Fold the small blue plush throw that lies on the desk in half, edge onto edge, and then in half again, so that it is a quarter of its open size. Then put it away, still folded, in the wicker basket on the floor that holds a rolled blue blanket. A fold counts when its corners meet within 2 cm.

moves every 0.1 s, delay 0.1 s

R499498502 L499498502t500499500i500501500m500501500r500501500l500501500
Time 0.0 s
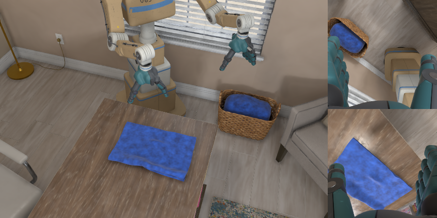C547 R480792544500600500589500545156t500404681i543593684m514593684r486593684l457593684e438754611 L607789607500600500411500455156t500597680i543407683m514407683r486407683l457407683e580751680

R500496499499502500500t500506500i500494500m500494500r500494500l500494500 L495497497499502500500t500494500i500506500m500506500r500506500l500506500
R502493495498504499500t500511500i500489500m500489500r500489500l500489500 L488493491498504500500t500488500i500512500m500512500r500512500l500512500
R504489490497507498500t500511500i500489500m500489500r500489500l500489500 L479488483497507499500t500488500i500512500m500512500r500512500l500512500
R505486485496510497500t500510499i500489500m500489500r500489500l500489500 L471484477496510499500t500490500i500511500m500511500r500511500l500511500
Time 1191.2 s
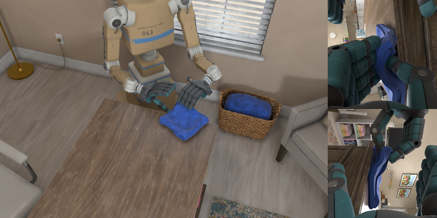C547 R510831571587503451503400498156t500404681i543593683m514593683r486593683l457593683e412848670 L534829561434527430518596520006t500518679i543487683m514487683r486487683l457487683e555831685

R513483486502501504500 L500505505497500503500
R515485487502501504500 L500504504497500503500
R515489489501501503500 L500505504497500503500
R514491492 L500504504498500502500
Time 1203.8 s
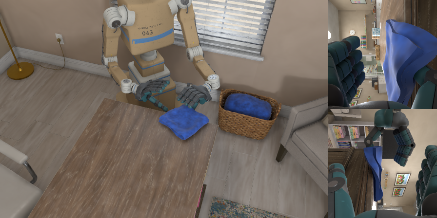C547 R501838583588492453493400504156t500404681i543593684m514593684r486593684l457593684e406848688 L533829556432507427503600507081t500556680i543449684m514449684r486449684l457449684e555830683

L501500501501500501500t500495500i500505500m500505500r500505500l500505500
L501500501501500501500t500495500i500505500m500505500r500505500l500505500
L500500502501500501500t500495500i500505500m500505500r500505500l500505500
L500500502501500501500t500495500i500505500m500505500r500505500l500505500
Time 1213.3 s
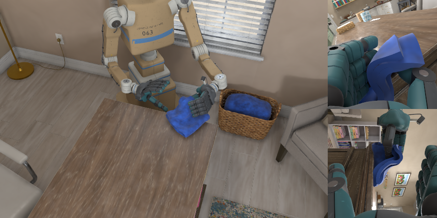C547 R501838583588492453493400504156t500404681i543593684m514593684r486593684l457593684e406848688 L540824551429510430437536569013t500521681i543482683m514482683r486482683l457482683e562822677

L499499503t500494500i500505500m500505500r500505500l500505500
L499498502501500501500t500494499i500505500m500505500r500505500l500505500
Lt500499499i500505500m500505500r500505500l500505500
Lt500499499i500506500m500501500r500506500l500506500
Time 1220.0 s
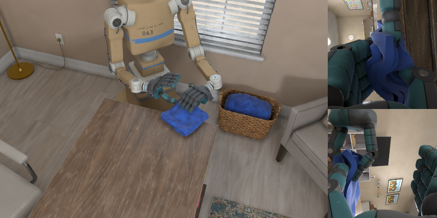C547 R520817575590481461482402508138t500415681i543579684m514579684r486579684l457579684e421849671 L535833560429510430510599505005t500522681i543492684m514491684r486492684l457492684e557831685

R501500503t500510500i500489500m500489500r500489500l500489500
R501501502499499499500t500511500i500489500m500489500r500489500l500489500
R501501502499499498500t500511500i500491500m500491500r500491500l500491500
R500500503t500511500i500496500m500496500r500496500l500496500
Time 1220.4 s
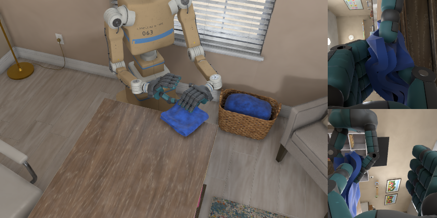C547 R520818575590478462480402509115t500425681i543566684m514566684r486566684l457566684e421849671 L535833560429510430509599505005t500522681i543492684m514491684r486492684l457492684e557831685

R501500503499500498500t500502500i500501500m500501500r500501500l500501500
R501500503499500498500t500504501i500498500m500498500r500498500l500498500
R501501503499499498500t500501500i500499500m500499500r500499500l500499500
R501501503499499498500t500504500i500498500m500498500r500498500l500498500
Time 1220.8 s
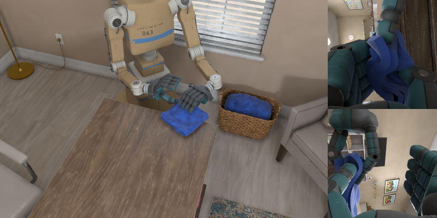C547 R520819576589475462477403510106t500431681i543563684m514563684r486563684l457563684e422849672 L535833560429510430510599505005t500522681i543492684m514491684r486492684l457492684e557831685

R501501502
R502501502500499498500t500504500
R502501503t500504500i500499500m500499500r500499500l500499500
R501500503499500498500t500511500i500495500m500495500r500495500l500495500
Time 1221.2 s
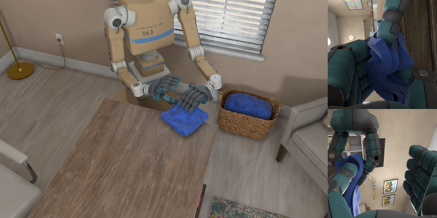C547 R521820577589472463474404510102t500434681i543562684m514562684r486562684l457562684e423850673 L535833560429510430510599505005t500522681i543492684m514491684r486492684l457492684e557831685

R501500502t500501500i500500499m500500499r500500499l500500499
R501501502499499499500t500507500i500497500m500497500r500497500l500497500
R501501502499499499500t500497500i500502500m500502500r500502500l500502500
R501501502499500499500i500501500m500501500r500501500l500501500
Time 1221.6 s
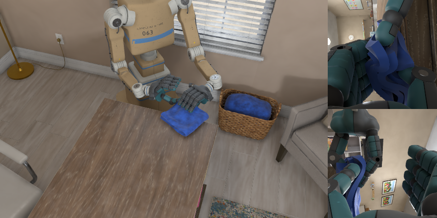C547 R522821577588470464472405512095t500439681i543560684m514560684r486560684l457560684e424850673 L535833560429510430510599505005t500522681i543492684m514491684r486492684l457492684e557831685

R501499502500500499500
R501499502500500499500
hold
hold
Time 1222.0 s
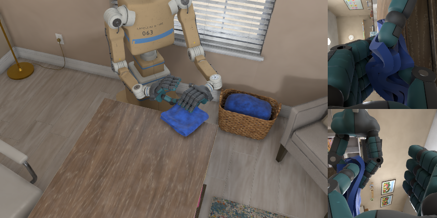C547 R522822578588469464471405512099t500436681i543561684m514561684r486561684l457561684e425850674 L535833560429510430510599505005t500522681i543492684m514492684r486492684l457492684e557831685

hold
L499497501t500482493i500505497m500505497r500505497l500505497
L499496501t500494497i500494499m500494499r500494499l500494499
L499495501t500508499i500487499m500487499r500487499l500487499
Lt500513500i500481500m500481500r500481500l500481500
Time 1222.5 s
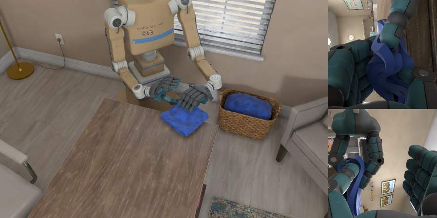C547 R522822578588469464471405512099t500436681i543561684m514561684r486561684l457561684e425850674 L535832559429510430510599505008t500522680i543488683m514488683r486488683l457488683e557830685

L500496501t500515500i500484500m500481500r500481500l500484500
L500495501i500488500l500488500
L499495501t500505500m500494500r500494500
L499496501m500498500r500498500
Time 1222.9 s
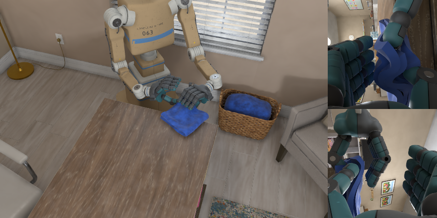C547 R522822578588469464471405512099t500436681i543561684m514561684r486561684l457561684e425850674 L535831559429510430510599505040t500535680i543469683m514469683r486469683l457469683e557830685

L499496501
L499496501
L499496501
L499496501
